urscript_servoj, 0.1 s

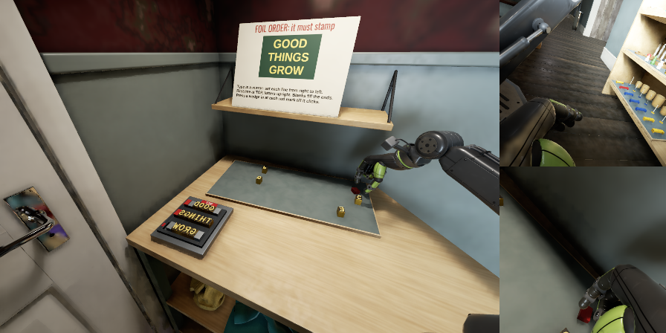R joints 117 101 -102 89 91 -66 14, 397 -595 928, 9 23 -97, 93 -37 0, 22, tips 15 21 124, 15 73 126, 6 43 73, -10 41 64, -22 40 57. L joints 20 0 128 34 62 67 36, -63 380 401, -64 52 -56, 66 75 -6, 96, tips 15 12 123, 21 -106 124, 4 -106 125, -13 -107 122, -28 -104 102. Torso joints 306. Base. Head -26 31. Camera 100 -42 1299, 77 -38 -51, -44 -90 0
servoj([2.0427, 1.7621, -1.7752, 1.5533, 1.5816, -1.1527, 0.2434]) # right
rq_move(197) # right
set_thumb([0.015, 0.021, 0.124]) # right
set_index([0.015, 0.073, 0.126]) # right
set_middle([0.006, 0.043, 0.073]) # right
set_ring([-0.010, 0.041, 0.064]) # right
set_little([-0.022, 0.040, 0.057]) # right
servoj([0.3457, 0.0038, 2.2289, 0.5920, 1.0800, 1.1744, 0.6204]) # left
rq_move(0) # left
set_thumb([0.015, 0.012, 0.123]) # left
set_index([0.021, -0.106, 0.124]) # left
set_middle([0.004, -0.106, 0.125]) # left
set_ring([-0.013, -0.107, 0.122]) # left
set_little([-0.028, -0.104, 0.102]) # left
set_torso([0.306])
set_base([0.000, 0.000, 0.0000])
set_head([-0.4524, 0.5350])

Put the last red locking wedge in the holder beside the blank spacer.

servoj([1.9676, 1.7207, -1.7051, 1.7664, 1.2162, -1.2824, 0.3979]) # right
set_middle([0.006, 0.044, 0.074]) # right
set_ring([-0.010, 0.041, 0.066]) # right
set_little([-0.022, 0.040, 0.058]) # right
servoj([0.3463, 0.0027, 2.2288, 0.5938, 1.0799, 1.1744, 0.6208]) # left
set_base([0.000, 0.000, -0.0001])
